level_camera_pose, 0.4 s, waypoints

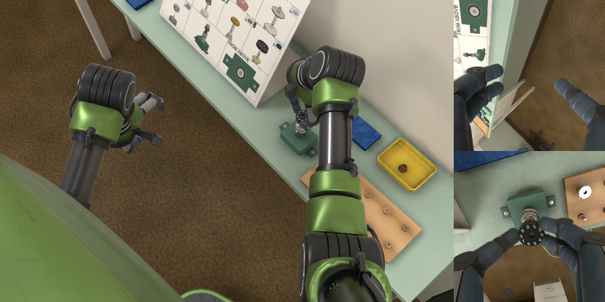R 115 870 516, 2 100 -4, 52 -4 -85, 20, tips 0 -19 144, 12 19 146, -12 19 146. L -214 821 481, 20 82 53, -48 56 -68, 60, tips 0 39 146, 12 -38 146, -12 -38 146. Base. Camera 1867, -5 89 44, 100 6 0
R529717379502600496552496415020t500500500i500500500m500500500 L447705370520582553452556432060t500500500i500500500m500500500 B500500500

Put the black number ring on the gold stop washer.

R529720379502600496552496415006t500515495i500488495m500486496 Lt500501500i500499500m500499500
